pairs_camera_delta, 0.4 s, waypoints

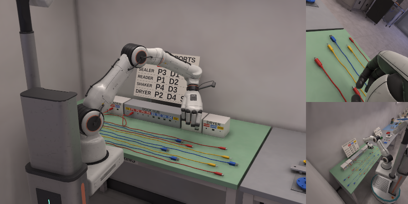R 226 137 1772, 2 94 35, -10 35 -93, 5, tips 24 48 155, 25 86 157, 9 62 105, -14 57 94, -30 55 84. Base. Camera 831, -1 -94 -35

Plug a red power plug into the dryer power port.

position x=+90 y=+45 z=-46 rotation rx=+0.3 ry=+15.0 rz=+5.8 grip=-1 thumb thumb_x=+0 thumb_y=+0 thumb_z=-1 index index_x=+0 index_y=+0 index_z=+0 middle middle_x=+0 middle_y=+0 middle_z=+0 ring ring_x=+0 ring_y=+0 ring_z=+0 little little_x=+0 little_y=+0 little_z=+0 | base forward=+0 left=+0 turn_left=+0.0
